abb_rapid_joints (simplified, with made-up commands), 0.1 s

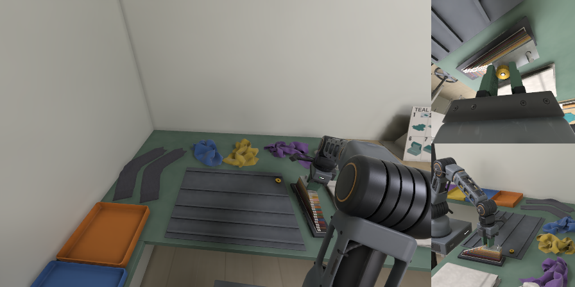R joints 21 23 96 0 61 -93, 495 -168 106, 0 0 -100, 95 -31 0, 24. Torso joints 405. Base. Camera 26 176 628, 80 9 -59, 11 -99 0
MoveAbsJ [21.0,22.7,96.0,-0.2,61.4,-93.0], v10, fine, tool0;
g_MoveTo 24.4;
Set_torso [405.0];
Set_base [0.0,0.0,0.0];

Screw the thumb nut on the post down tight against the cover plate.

MoveAbsJ [20.9,22.7,96.1,-0.1,61.1,-64.5], v10, fine, tool0;
g_MoveTo 21.7;
